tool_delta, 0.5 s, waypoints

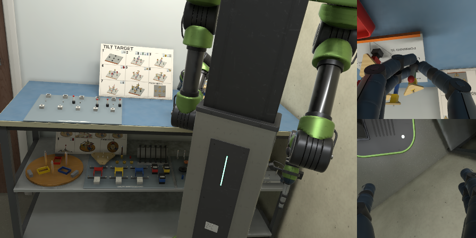R 529 751 1015, 7 98 19, 35 -21 91, 126, tips 0 -75 146, 12 74 147, -12 74 147. L 110 543 1488, 5 91 42, -99 0 12, 3, tips 0 10 145, 12 -8 146, -12 -11 146. Base. Camera 1509, 5 42 91, 99 -12 0

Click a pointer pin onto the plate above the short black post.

Ri500500500m500500500 L444397516498483507497t500494498i500505498m500507497
